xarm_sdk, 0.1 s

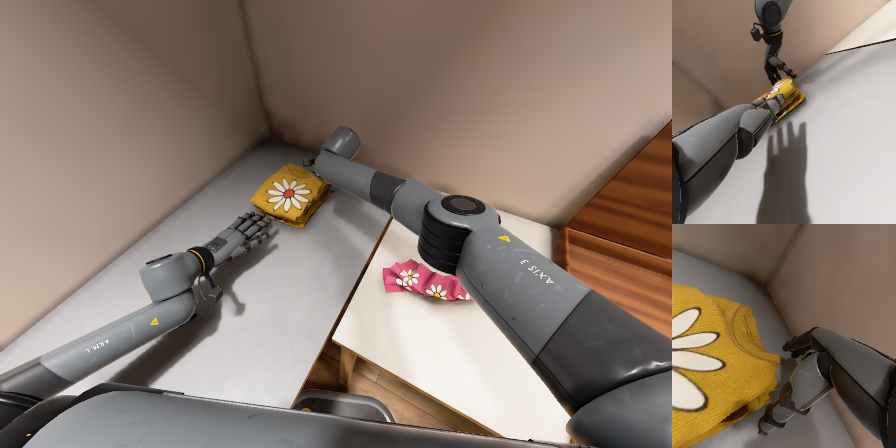R 753 102 835, 7 2 -100, 95 32 8, 96, tips 17 -13 122, 29 106 124, 6 107 125, -18 107 121. L 464 278 792, 33 -13 -94, -88 32 -35, 28, tips 59 -103 74, 33 -142 97, 6 -153 101, -22 -144 97. Base. Camera 126 9 1372, 62 7 -78, 11 -99 0
right.set_servo_cartesian([753.4, 101.6, 835.5, 175.6, 0.1, 108.6])
right.set_gripper_position(850)
right.move_thumb(16.8, -12.6, 122.0)
right.move_index(29.0, 105.9, 123.5)
right.move_middle(5.6, 106.7, 124.8)
right.move_ring(-18.0, 107.0, 121.2)
left.set_servo_cartesian([464.0, 278.0, 792.3, -159.5, -0.3, -110.2])
left.set_gripper_position(248)
left.move_thumb(58.7, -103.2, 73.7)
left.move_index(33.3, -142.2, 96.8)
left.move_middle(5.6, -153.2, 101.1)
left.move_ring(-21.9, -143.9, 96.5)
base.move(0.0, 0.0, 0.0)

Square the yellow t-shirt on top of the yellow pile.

right.set_servo_cartesian([753.6, 101.7, 827.3, 175.5, 0.1, 108.5])
right.set_gripper_position(846)
right.move_thumb(16.5, -11.8, 121.8)
right.move_index(28.8, 105.3, 123.5)
right.move_middle(5.6, 106.9, 124.8)
right.move_ring(-17.8, 107.0, 121.3)
left.set_servo_cartesian([464.1, 278.1, 787.1, -159.5, -0.3, -110.1])
left.set_gripper_position(244)
left.move_thumb(58.0, -102.7, 74.4)
left.move_index(33.0, -142.6, 96.6)
left.move_middle(5.6, -152.4, 100.9)
